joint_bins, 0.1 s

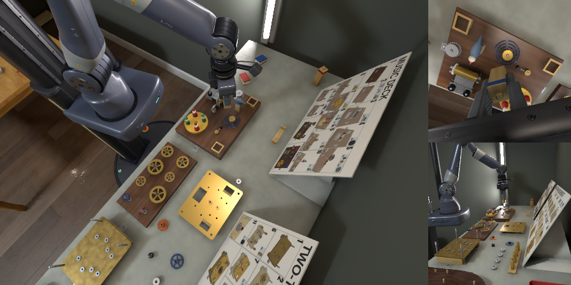R joints -15 29 95 1 55 -14, 464 108 157, 1 2 -100, 47 -88 -1, 23. Torso joints 505. Base. Camera 625 -280 720, -22 37 -90, 92 37 -8

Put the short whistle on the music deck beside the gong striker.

141 127 129 128 127 142 34 128 128 128 128
